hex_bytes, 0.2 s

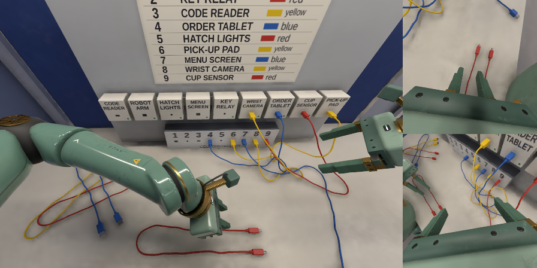R 307 286 236, -55 77 32, 51 0 86, 108. L 56 415 128, 51 86 3, 6 0 -100, 30. Base. Head -3 44. Camera 498, 0 70 72, 100 0 0

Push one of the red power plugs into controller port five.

80080080080080080004D91988594A7B37E5872BF4800800800800800
